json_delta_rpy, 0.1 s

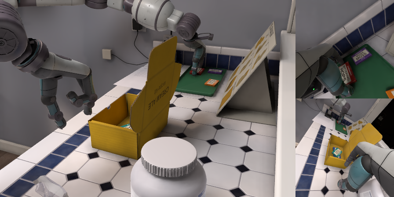R 737 -104 166, 3 8 -100, 33 94 8, 31, tips 21 22 154, 22 93 154, 9 54 93. L 781 747 24, 0 2 -100, 3 -100 -2, 53, tips 21 -9 153, 21 -111 155, 9 -54 93. Base. Camera 1149 -580 474, -39 82 -41, 90 43 0

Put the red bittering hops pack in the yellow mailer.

{"left": {"position": {"x": 0.0, "y": 0.0, "z": -0.6}, "grip": 0.41, "thumb": {"thumb_x": 0.0, "thumb_y": -1.0, "thumb_z": 0.0}}}
